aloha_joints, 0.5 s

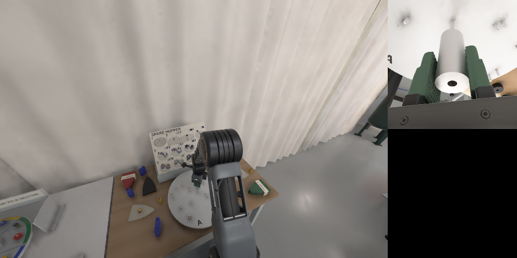R joints 12 30 117 1 32 -61, 456 -80 959, 1 0 -100, 75 -66 0, 31. Torso joints 594. Base. Camera 22 132 1643, 78 -33 -54, -39 -92 0
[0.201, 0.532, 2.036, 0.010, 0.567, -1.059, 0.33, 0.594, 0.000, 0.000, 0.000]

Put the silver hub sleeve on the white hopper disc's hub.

[0.201, 0.648, 2.021, 0.005, 0.472, -1.056, 0.23, 0.594, 0.000, 0.000, 0.000]
